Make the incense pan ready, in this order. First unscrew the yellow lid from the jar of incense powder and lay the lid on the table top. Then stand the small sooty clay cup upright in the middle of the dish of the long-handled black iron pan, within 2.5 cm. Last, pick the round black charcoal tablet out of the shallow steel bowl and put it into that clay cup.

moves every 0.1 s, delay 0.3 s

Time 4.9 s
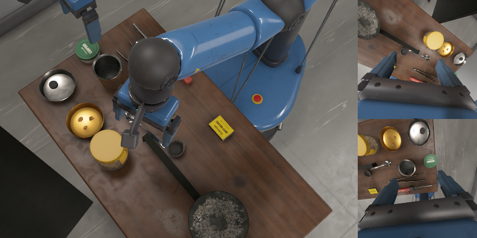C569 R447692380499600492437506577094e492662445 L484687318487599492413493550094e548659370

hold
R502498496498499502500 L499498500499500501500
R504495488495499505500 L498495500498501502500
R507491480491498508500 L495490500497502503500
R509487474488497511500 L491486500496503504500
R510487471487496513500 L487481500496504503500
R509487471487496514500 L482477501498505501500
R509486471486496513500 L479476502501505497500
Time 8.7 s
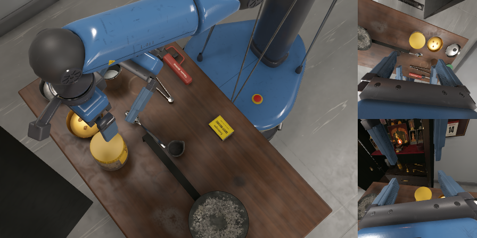C569 R465687328448534422417500555094e517691447 L460680320500600500426500568094e525635363

R501520500e500520500 L500520500e500520500
R500519500e500520500 L500519500e500520500
R500519500e500520500 L501519501e500520500
R500518501e500520500 L500518501e500519500
R501519501e500520500 L500519500e500519500
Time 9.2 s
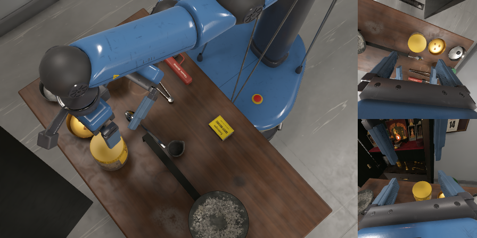C569 R465698328448534422417500555094e517703447 L460691319500600500426500568094e525646363

R500520500e500520500 L500519500e500519500
R500520500e500520500 L501520500e500520500
R500519500e500520500 L500519500e500520500
R500519500e500520500 L500520500e500520500
R500519500e500520500 L500519501e500519500
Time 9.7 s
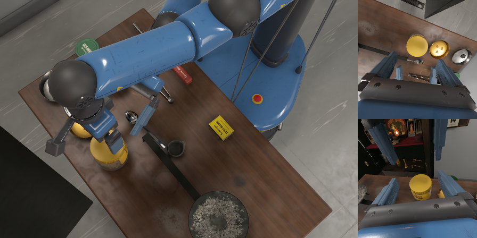C569 R465710328448534422417500555094e517713447 L460703320500600500426500568094e525657363

R500519501e500520500 L501519501e500520500
R501517501e500519499 L500517500e500519500
R501513500e500519498 L500513500e499516499
R500507500e500512498 L500507500e500510500
R500502500
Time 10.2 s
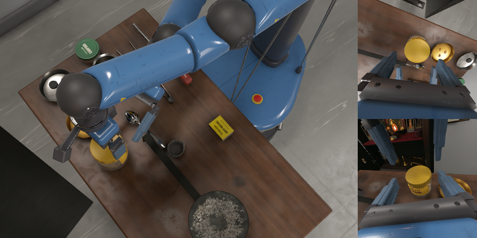C569 R465720328448534422417500555094e517724447 L460713320500600500426500568094e525667363

hold
hold
L501501501
hold
R499503499 L500502500
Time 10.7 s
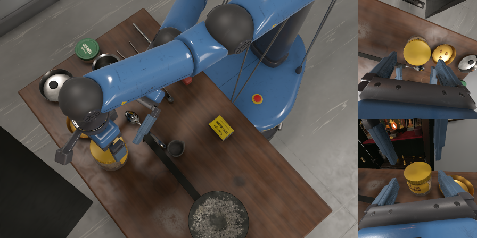C569 R465721328448534422417500555094e517727446 L460714320500600500426500568094e525670363

R496512494 L500508500
R492521488 L500515500
R489526483 L500520500
R488525481 L500521500
R489519483 L500518500
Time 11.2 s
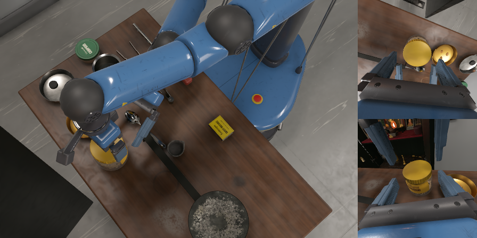C569 R463728324448534422417500555094e516726445 L460719320500600500426500568094e525672364

R492512488 L500512500
R496505494 L501506500
L501501501
hold
hold
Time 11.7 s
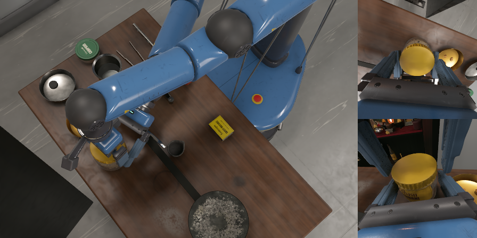C569 R458736317448534422417500555094e513721439 L460726319500600500426500568094e526675364

R500500500500500500472 L500500500500500500469
hold
hold
hold
hold
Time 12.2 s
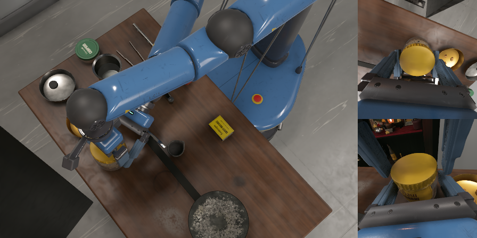C569 R458736317448534422417500555094e513721439 L460726320500600500426500568094e526675364

hold
L500500501500497500500
L500500500500486500500
L500500501500473500500
L499500501500459500500
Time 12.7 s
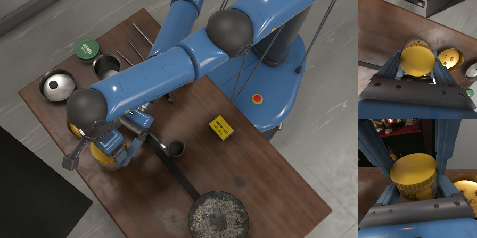C569 R458736317449534421416500554081e513721439 L460726319500600500424500565077e526675364

L499500501501449500500
L500500501501446501500
L500500500500447501500
L500500501500448500500
L500500501500448500500
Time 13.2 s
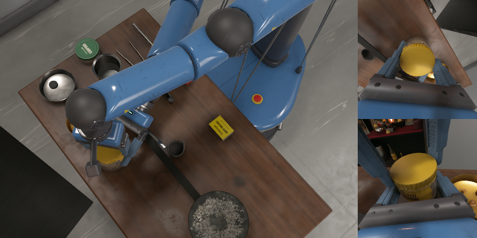C569 R458736317448534422417500555081e513721439 L460726319500600500400500498077e526674364

L500500501500448500500
L500501500501448500500
L500501500501448501500
L500501501500448501500
L500501501500448500500
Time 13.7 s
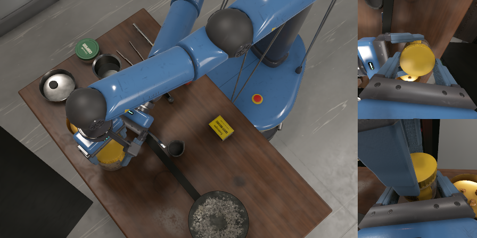C569 R458736317448534422417500555081e513721439 L460726319500600500455500411077e526674364

L500501500501448500500
L500501500501448501500
L500501501500447501500
L500501501500447500500
L500502501500448500500
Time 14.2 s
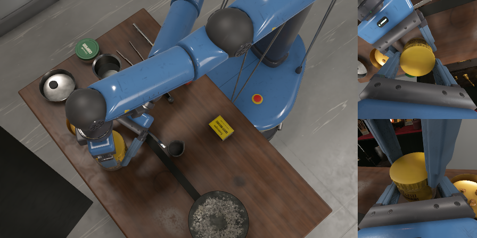C569 R458736317448534422417500555081e513721439 L460726319500600500550500414077e526674364

L500502500500448501500
L500502500500448501500
L500502500501448500500
L499502500500448500500
L500502501500448500500
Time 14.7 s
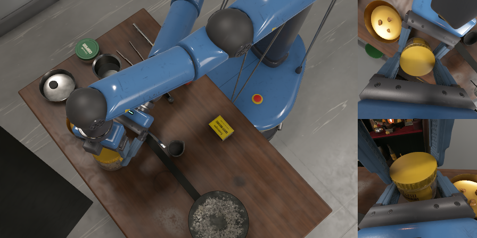C569 R458736317448534421417500555081e513721439 L460725320500600500599500485077e526674364

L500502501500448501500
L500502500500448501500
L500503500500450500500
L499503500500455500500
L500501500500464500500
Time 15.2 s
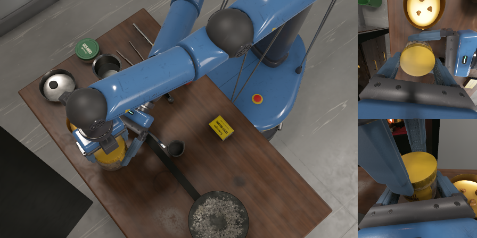C569 R458736317448534422417500555081e513721439 L460725320500600500567500574077e526675364

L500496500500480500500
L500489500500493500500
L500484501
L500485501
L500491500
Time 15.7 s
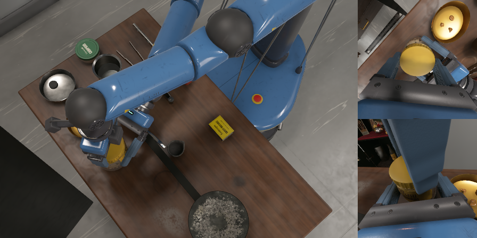C569 R458736317448534422417500555081e513721439 L460723319500600500520500598077e526673364

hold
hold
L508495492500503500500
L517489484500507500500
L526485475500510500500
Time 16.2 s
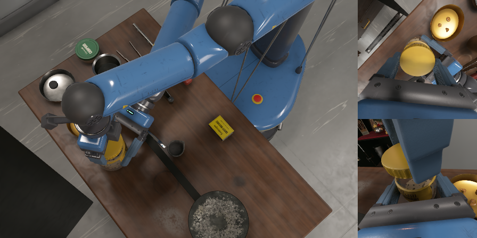C569 R458736317448534422417500555081e513721439 L460719320500600500520500598078e525672364

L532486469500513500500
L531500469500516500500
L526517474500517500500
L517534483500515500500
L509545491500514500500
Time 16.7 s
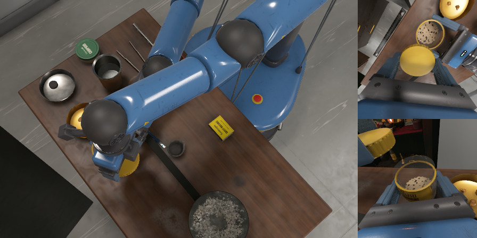C569 R458735317448534422417500555081e513721439 L473715306500600500540500592078e532676356

L504549496500512499500
L503545497499509500500
L502533499499505501500
L501522500
L500510500
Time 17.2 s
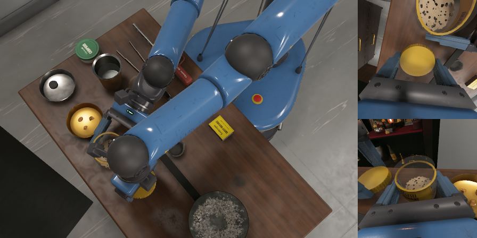C569 R458736317448534422417500555081e513721439 L478738300500600500561500579077e537683354

L500502500500500500500
hold
hold
hold
hold
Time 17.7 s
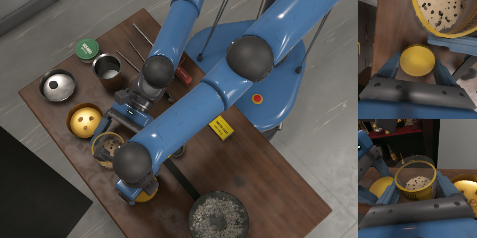C569 R458736317448534422417500555081e513721439 L479744300500600500563500578077e537684355

hold
L500499501
hold
hold
hold
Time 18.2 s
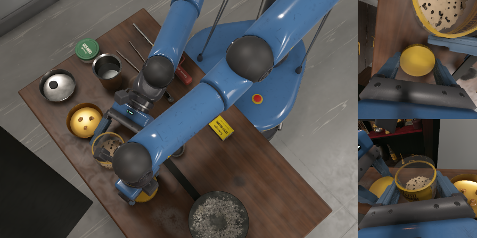C569 R458736317448534422417500555081e513721439 L479744300500600500563500578077e537685355

R500499501500500500513 L500499500500500500513
hold
hold
hold
hold
